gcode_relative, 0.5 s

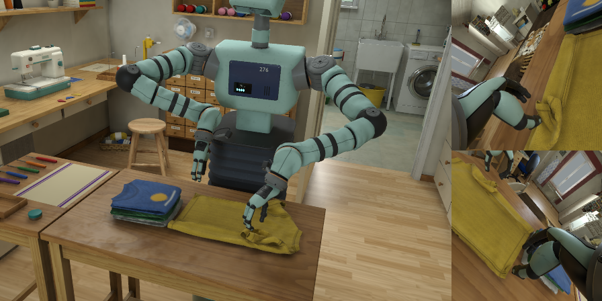R 358 -105 92, 0 0 -100, 100 -3 0, 36, tips 12 15 105, 18 64 106, 4 63 105. L 545 121 76, 0 0 -100, -85 53 0, 38, tips 13 -14 104, 18 -65 105, 3 -64 105. Base. Camera 1459 247 689, -89 -22 -40, -26 96 5

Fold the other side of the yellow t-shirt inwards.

T1 G91 G1 X0.2 Y-0.4 Z-0.1 A0.0 B0.0 C0.0 S36.3
T2 G91 G1 X10.4 Y-6.5 Z-36.4 A0.1 B0.0 C-1.7 S38.0
